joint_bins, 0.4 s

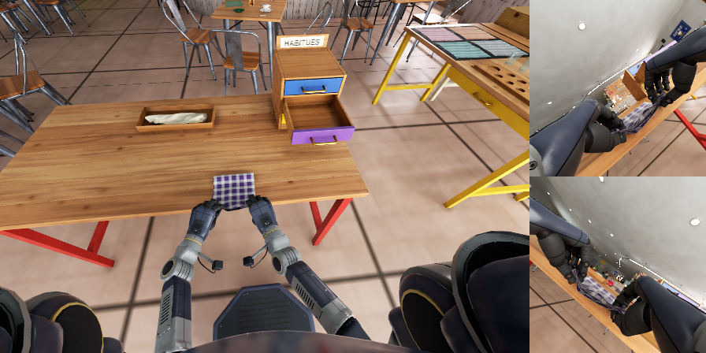R joints -1 -16 -26 82 17 21 -23, 442 13 8, 72 27 -64, 59 23 77, 1, tips 15 43 122, 19 58 126, 4 58 125, -12 52 122, -27 54 110. L joints 27 -23 -11 88 112 -41 -126, 440 129 9, 72 -28 -64, -59 23 -77, 0, tips 17 -43 125, 25 -56 127, 4 -56 126, -13 -48 121, -27 -50 109. Torso joints 589. Base. Head -6 54. Camera 103 -7 661, 58 -6 -81, -10 -100 0

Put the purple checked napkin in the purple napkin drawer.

130 124 127 138 128 121 125 0 128 128 128 128 128 128 128 128 128 128 128 128 128 128 128 125 125 130 137 122 131 136 0 128 128 128 128 127 129 128 128 128 128 128 128 128 129 128 128 128 128 128 128 128
